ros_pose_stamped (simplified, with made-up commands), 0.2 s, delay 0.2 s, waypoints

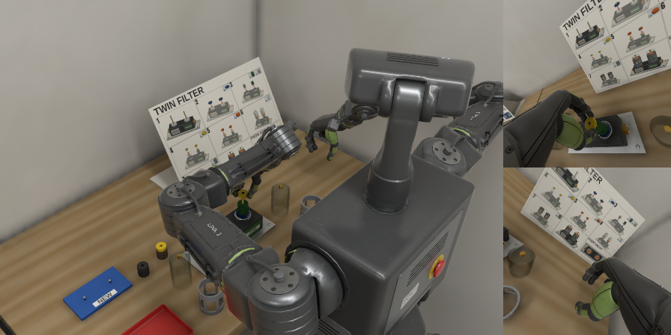R 426 -410 953, 0 1 -100, 100 -2 0, 42, tips 15 18 125, 23 75 125, 6 75 125, -10 40 66, -21 39 60. L 460 -132 961, 1 0 -100, -94 -33 -1, 18, tips 15 -29 124, 24 -62 125, 6 -62 125, -10 -42 56, -22 -42 50. Base. Camera -261 610 1862, 53 -57 -62, -73 -68 1
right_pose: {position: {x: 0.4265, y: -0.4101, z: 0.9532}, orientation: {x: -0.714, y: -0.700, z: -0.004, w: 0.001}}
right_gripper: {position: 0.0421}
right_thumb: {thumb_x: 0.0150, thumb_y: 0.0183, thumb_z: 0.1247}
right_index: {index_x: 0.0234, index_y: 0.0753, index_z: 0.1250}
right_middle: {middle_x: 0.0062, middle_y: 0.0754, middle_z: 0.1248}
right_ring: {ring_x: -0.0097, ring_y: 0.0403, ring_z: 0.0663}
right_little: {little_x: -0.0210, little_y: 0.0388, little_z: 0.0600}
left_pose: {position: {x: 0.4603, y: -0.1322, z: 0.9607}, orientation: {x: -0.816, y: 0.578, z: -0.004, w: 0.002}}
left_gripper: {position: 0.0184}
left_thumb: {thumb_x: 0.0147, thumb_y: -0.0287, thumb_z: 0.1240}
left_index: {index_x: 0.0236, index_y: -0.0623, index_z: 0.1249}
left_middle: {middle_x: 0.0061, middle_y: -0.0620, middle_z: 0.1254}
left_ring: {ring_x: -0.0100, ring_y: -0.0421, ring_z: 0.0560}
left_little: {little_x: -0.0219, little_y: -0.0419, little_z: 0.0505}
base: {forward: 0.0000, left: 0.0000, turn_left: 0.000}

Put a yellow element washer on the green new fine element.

right_pose: {position: {x: 0.4264, y: -0.4105, z: 0.9530}, orientation: {x: -0.714, y: -0.700, z: -0.004, w: 0.002}}
right_gripper: {position: 0.0426}
right_thumb: {thumb_x: 0.0152, thumb_y: 0.0180, thumb_z: 0.1237}
right_index: {index_x: 0.0234, index_y: 0.0758, index_z: 0.1250}
right_middle: {middle_x: 0.0061, middle_y: 0.0754, middle_z: 0.1247}
right_ring: {ring_x: -0.0097, ring_y: 0.0404, ring_z: 0.0663}
right_little: {little_x: -0.0208, little_y: 0.0387, little_z: 0.0600}
left_pose: {position: {x: 0.4603, y: -0.1326, z: 0.9541}, orientation: {x: -0.816, y: 0.578, z: -0.005, w: 0.002}}
left_gripper: {position: 0.0045}
left_thumb: {thumb_x: 0.0153, thumb_y: -0.0388, thumb_z: 0.1209}
left_index: {index_x: 0.0228, index_y: -0.0578, index_z: 0.1238}
left_middle: {middle_x: 0.0065, middle_y: -0.0567, middle_z: 0.1228}
left_ring: {ring_x: -0.0101, ring_y: -0.0427, ring_z: 0.0559}
left_little: {little_x: -0.0214, little_y: -0.0415, little_z: 0.0507}
base: {forward: -0.0004, left: 0.0001, turn_left: 0.000}
